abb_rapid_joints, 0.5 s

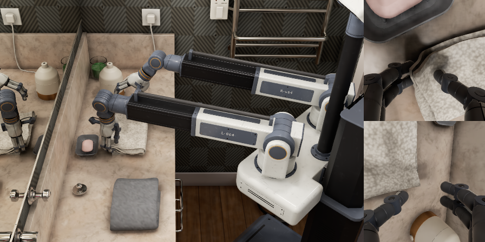R joints -31 94 265 9 -58 -18, 741 284 114, 43 41 -80, 54 59 60, 46, tips 0 -32 145, 12 31 147, -12 31 147. L joints 29 91 220 8 -92 82, 626 444 34, 5 -14 -99, 34 -93 15, 26, tips 0 22 146, 12 -21 147, -12 -21 147. Torso joints 615. Camera -540 1280 1308, 53 -56 -63, -72 -70 1
T_ROB_R: MoveAbsJ [-31.0,93.9,264.6,9.1,-58.3,-18.2], vmax, fine, tool0;
T_ROB_R: g_MoveTo 45.7;
T_ROB_R: Set_thumb [0.0,-31.9,145.4];
T_ROB_R: Set_index [11.5,31.1,146.8];
T_ROB_R: Set_middle [-11.5,30.6,146.8];
T_ROB_L: MoveAbsJ [28.6,91.1,220.1,8.4,-92.2,81.8], vmax, fine, tool0;
T_ROB_L: g_MoveTo 25.9;
T_ROB_L: Set_thumb [0.0,21.9,145.6];
T_ROB_L: Set_index [11.5,-21.0,146.7];
T_ROB_L: Set_middle [-11.5,-21.1,146.7];
Set_torso [615.2];

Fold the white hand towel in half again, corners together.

T_ROB_R: g_MoveTo 45.8;
T_ROB_R: Set_thumb [0.0,-31.6,145.4];
T_ROB_R: Set_index [11.5,31.4,146.8];
T_ROB_R: Set_middle [-11.5,30.5,146.7];
T_ROB_L: MoveAbsJ [30.4,91.0,230.7,11.4,-95.3,68.8], vmax, fine, tool0;
T_ROB_L: g_MoveTo 24.6;
T_ROB_L: Set_thumb [0.0,22.3,146.3];
T_ROB_L: Set_index [11.5,-19.9,146.1];
T_ROB_L: Set_middle [-11.5,-20.9,146.9];
